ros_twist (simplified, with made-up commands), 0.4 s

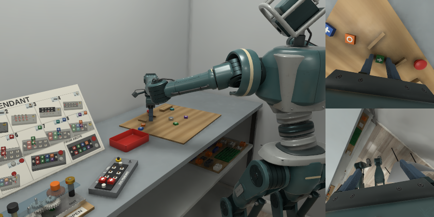R 358 -212 205, 0 0 -100, 0 -100 0, 110. L 446 508 23, 0 1 -100, 99 -17 0, 35. Base. Camera -919 695 549, 93 -17 -33, -18 -98 0

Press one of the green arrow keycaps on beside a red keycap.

right_twist: {linear: {x: 0.000, y: 0.000, z: 0.000}, angular: {x: 0.00, y: 0.00, z: 0.00}}
right_gripper: {position: 0.110}
left_twist: {linear: {x: 0.000, y: 0.000, z: 0.000}, angular: {x: 0.00, y: 0.00, z: -0.02}}
left_gripper: {position: 0.000}
cmd_vel: {linear: {x: 0.000, y: 0.000}, angular: {z: 0.000}}
